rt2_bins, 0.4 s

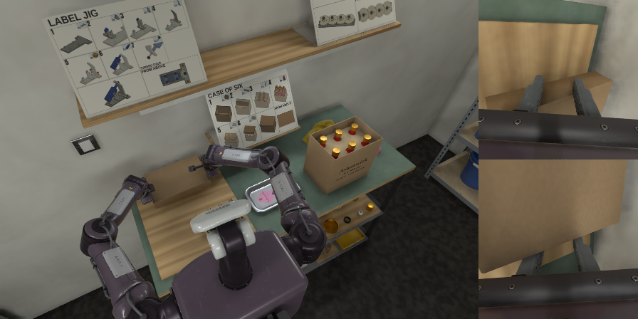R 744 -156 77, 53 1 -85, 85 -1 53, 40. L 747 145 76, 53 -7 -85, 85 0 53, 40. Base. Camera -200 89 1214, 61 -27 -75, -45 -89 -4

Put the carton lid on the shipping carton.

0 128 132 128 128 128 128 163 128 124 128 128 128 128 163 128 128 128
